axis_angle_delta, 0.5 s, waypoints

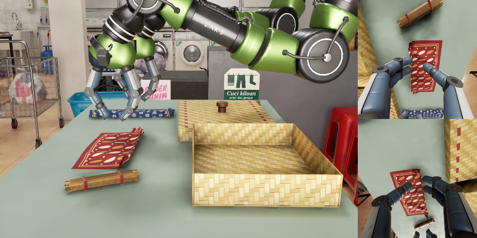R 619 111 907, 0 0 -100, -100 4 0, 21, tips 0 -19 146, 12 19 147, -12 18 146. L 625 305 908, 0 0 -100, 100 -3 0, 21, tips 0 20 146, 12 -18 147, -12 -19 147. Base. Camera 418 1041 1088, 10 -96 -25, -99 -11 -1

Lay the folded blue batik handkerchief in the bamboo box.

right position: 0.0 0.2 0.0; rotation: -1.00 -0.01 -0.01 0.2; gripper: 2.1; thumb: 0.0 0.0 0.0; index: 0.0 0.0 0.0; middle: 0.0 0.0 0.1
left position: 0.0 0.3 -0.1; rotation: -1.00 -0.01 0.02 0.2; gripper: 2.1; thumb: 0.0 0.0 -0.1; index: 0.0 0.0 0.0; middle: 0.0 0.0 0.0
base: -0.3 8.6 -12.8
